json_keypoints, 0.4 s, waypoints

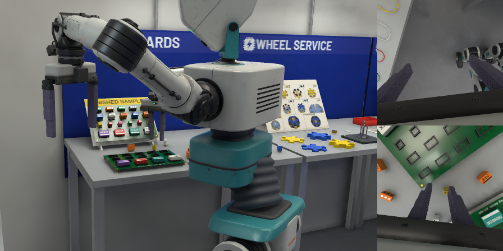R 550 -298 68, -2 0 -100, 97 23 -2, 36. L 309 391 270, 0 0 -100, 0 -100 0, 128. Base. Camera -524 1145 529, 52 -82 -22, -84 -54 3
{"right": {"points": [552.0, -298.7, 188.0, 522.9, -304.5, 68.4, 577.2, -291.8, 67.5]}, "left": {"points": [308.4, 391.3, 389.6, 308.9, 317.4, 269.6, 308.5, 465.4, 269.7]}, "base": [0.0, 0.0, 0.000]}

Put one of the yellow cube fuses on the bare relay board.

{"right": {"points": [570.7, -310.0, 159.3, 544.1, -318.9, 39.4, 596.8, -300.7, 39.3]}, "left": {"points": [308.6, 391.2, 389.6, 308.9, 317.2, 269.6, 308.6, 465.2, 269.6]}}
